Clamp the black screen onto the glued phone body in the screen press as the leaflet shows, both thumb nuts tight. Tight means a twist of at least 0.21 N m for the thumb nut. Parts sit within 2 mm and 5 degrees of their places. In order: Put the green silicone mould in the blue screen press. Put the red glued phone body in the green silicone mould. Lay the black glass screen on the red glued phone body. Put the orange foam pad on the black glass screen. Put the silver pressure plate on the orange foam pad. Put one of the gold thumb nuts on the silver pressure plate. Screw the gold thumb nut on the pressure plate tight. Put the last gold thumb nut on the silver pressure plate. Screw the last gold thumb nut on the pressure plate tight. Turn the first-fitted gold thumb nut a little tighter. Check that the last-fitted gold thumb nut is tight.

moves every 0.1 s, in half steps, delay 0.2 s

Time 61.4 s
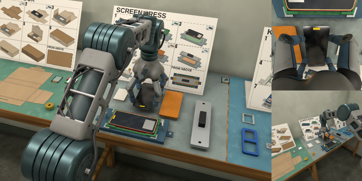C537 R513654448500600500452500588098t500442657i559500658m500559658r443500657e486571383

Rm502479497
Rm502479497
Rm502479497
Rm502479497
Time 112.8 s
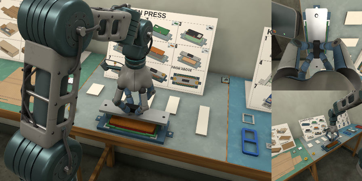C537 R502641413500600500588500547031t500475655i524500654m500524655r475500655e468547356

R500500500m498478488
R500500498m498478488
R500502498m498478488
Rm498478488
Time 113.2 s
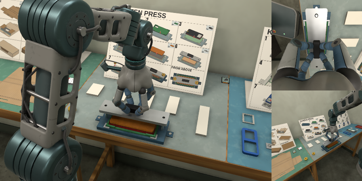C537 R502641414500600500588500547031t500475655i524500654m500524655r475500655e468547356

R498500500m498478488
Rm498478488
Rm498478488
Rm498478488
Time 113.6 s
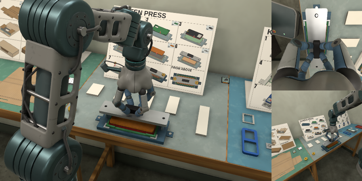C537 R501642413500600500588500547031t500475655i524500654m500524655r475500655e468547357

Rm498478488
Rm498478488
Ri480501490m498478488r524501487
Rm498478488r524501487
Rm498478488r524501487
Rm498478488r524501487
Rm498478488r524501487
R500500500m498478488r524501487
R500502500m498478488r524501487
R500504500m498478488r524501487
R500504500m498478488r524501487
R500504500m498478488r524501487
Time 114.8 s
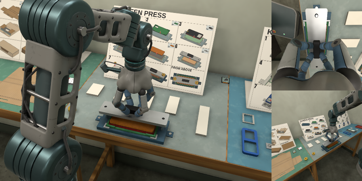C537 R501643413500600500588500547031t500475655i524500655m500524655r475500655e468547357

R500504500m498478488r524501487
R500504498m498478488r524501487
R500504498i480501490m498478488r524501487
R500504498i480501490m498478488r524501487
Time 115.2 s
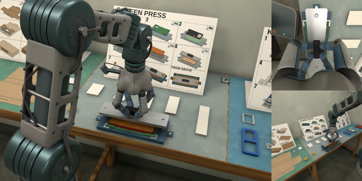C537 R501644414500600500588500547031t500475655i524500655m500524655r475500655e468548357

R500504500i480501490m498478488r524501487
R500504500i480501490m498478488r524501487
R500504500i480501490m498478488r524501487
Ri480501490m498478488r524501487
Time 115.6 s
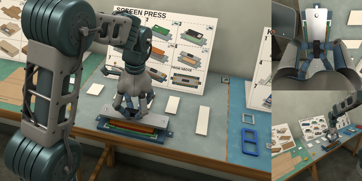C537 R501645413500600500588500547031t500475655i524500655m500524655r475500655e469548358

Ri480501490m498478488r524501487
Ri480501490m498478488r524501487
Ri480501490m497478488r524501487
Ri480501490m497478488r524501487
Ri480501490m497478488r524501487
Ri480501490m497478488r524501487
Ri480501490m497478488r524501487
Ri480501490m497478488r524501487
Ri480501490m497478488r524501487
Ri480501490m497478488r524501487
R500500498i480501490m497478488r524501487
R500502498i480501490m497478488r524501487
R500504500i480501490m497478488r524501487
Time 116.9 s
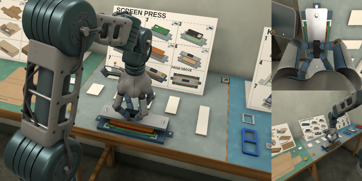C537 R501646413500600500588500547031t500475655i524500655m500524655r475500655e469548358

Ri480501490m497478488r524501487
R500502500i480501490m497478488r524501487
Ri480501490m497478488r524501487
Ri480501490m497478488r524501487
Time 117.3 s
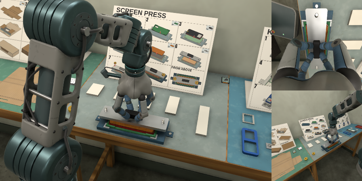C537 R501647413500600500588500547031t500475655i524500655m500524655r475500655e469548359

Ri480501490m497478488r524501487
Ri480501490m497478488r524501487
Ri480501490m497478488r524501487
Ri480501490m497478488r524501487
Ri480501490m497478488r524501487
Ri480501490m497478488r524501487
Ri480501490m497478488r524501487
Ri480501490m497478488r524501487
Ri480501490m497478488r524501487
R500500500i480501490m497478488r524501487
Ri480501490m497478488r524501487
R500500500i480501490m497478488r524501487
R500500500i480501490m497478488r524501487
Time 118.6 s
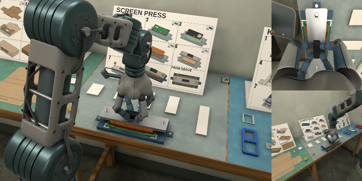C537 R501648413500600500588500547031t500475655i524500655m500524655r475500655e469548359

Ri480501490m497478488r524501487
Ri480501490m497478488r524501487
Ri480501490m497478488r524501487
Ri480501490m497478488r524501487
Ri480501490m497478488r524501487
Ri480501490m497478488r524501487
Ri480501490m497478488r524501487
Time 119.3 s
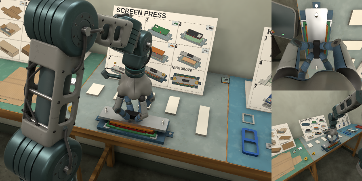C537 R501648414500600500588500547033t500473655i525500655m500526655r474500655e469548359

Ri480501490m497478488r524501487
Ri480501490m497478488r524501487
R500502500t500509496i484501492m497482491r520501490
Rt500503499i494500498m499493497r508500497
Rt500499500i501500500m500501500r499500500
Rt500497500i503500500m500503500r497500500
Rt500495500i505500500m500505500r495500500
Rt500488501i512500501m500512501r488500501
Rt500486502i515500502m500515502r486500502
Rt500491502i511500502m500511502r490500502
Rt500497501i505500501m500505501r496500501
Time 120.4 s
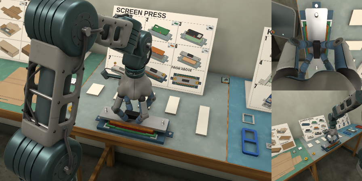C537 R501648414500600500588500547058t500460657i538500656m500538656r462500657e469548359

Ri501500501m500501501
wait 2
R498486500
R498472500
R498466500500498500500
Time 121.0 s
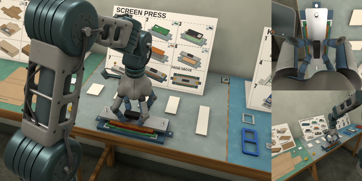C537 R501647414500600500588500547062t500459657i540500658m500541657r460500657e469548359

R498468500500494500500
R496470501500486500500
R491472505500478500500
R483480506500474500500
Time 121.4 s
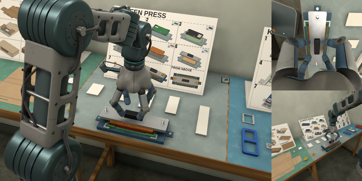C537 R500639414500600500584500554062t500459657i540500658m500540657r460500657e467547356

R477488507500472500500
R467492510500470500500
R460494511500468500500
R460496511498470500500
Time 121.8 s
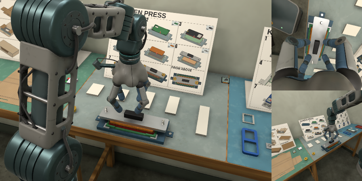C537 R496637415500600500573499568062t500459657i540500658m500540657r460500657e465546355

R466498512498476502500
R468500512500480502500
R468500512500480500500
R467498510500480500500
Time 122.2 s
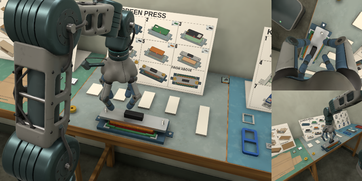C537 R488636418500600500559500581062t500459657i540500658m500540657r460500657e463546355

R469498508500480500500
R469498508500480500500
R467498510500480500500
R468500512500480500500
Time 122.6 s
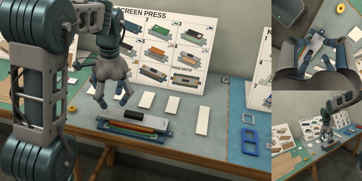C537 R480636420500600500544500590062t500459657i540500658m500540657r460500657e460546356

R470500510500480500500
R470498510500480502500
R468498512500480502500
R460502513502474500500
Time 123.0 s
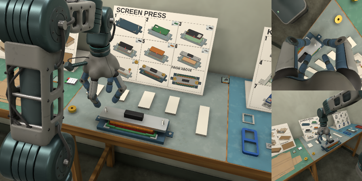C537 R473636423500600499530501595062t500459657i540500658m500540657r460500657e458546357

R454504514502466500500
R458502513500468500500
R468502512500476500500
R473504509500480500500
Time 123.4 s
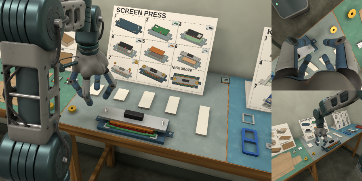C537 R465636425500600500510500599062t500459657i540500658m500540657r460500657e455546358

R473504509500480500500
R473504509500480500500
R475504509500480500500
R477504507500480500500
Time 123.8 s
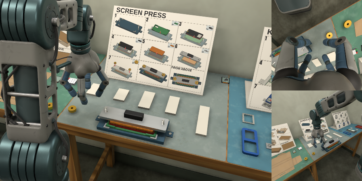C537 R459637427500600500495500600062t500459657i540500658m500540657r460500657e453547360

R475504507500478500500
R468506510500474500500
R464510512500470500500
R467512510500472500500
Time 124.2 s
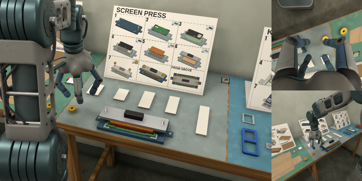C537 R454638429501600500478500598062t500459657i540500658m500540657r460500657e451548362

R473514509500476502500
R479516507502480502500
R483520506502484500500
R488524502500488500500
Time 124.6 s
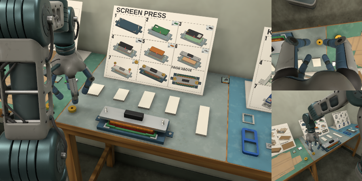C537 R447641431500600500460500592062t500459657i540500658m500540657r460500657e450549365

R492524503500490500500
R496514501
hold
R500500500
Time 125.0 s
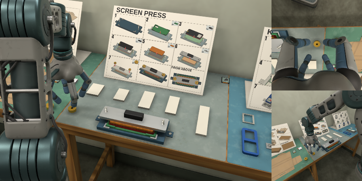C537 R445646432500600500453500588062t500459657i540500658m500540657r460500657e449550367

hold
hold
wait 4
R502514500500488500500t500504500i497500500m500496500r503500500
R502528502500474500500t500504499i493500498m500493498r506500499
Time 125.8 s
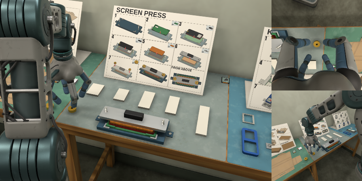C537 R445646432500600500454500589062t500459657i540500658m500540657r460500657e449550367

R502536502500470500500t500504500i495500500m500496500r504500500
R502534502500472500500t500504500i495500500m500496500r504500500
R502528502500482500500t500503501i497500501m500497501r503500501
R500522502t500504500i497500500m500496500r504500500
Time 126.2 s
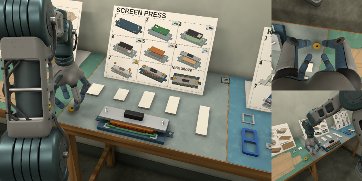C537 R446653433500600500437500577052t500464657i535500657m500535657r464500657e449552370

R498518500i495500499m500496499r504500499
R500518500t500509497i486500495m500486495r514500495
R502514500t500503499i495500499m500495499r505500499
R502508500t500507497i489500496m500489496r511500496
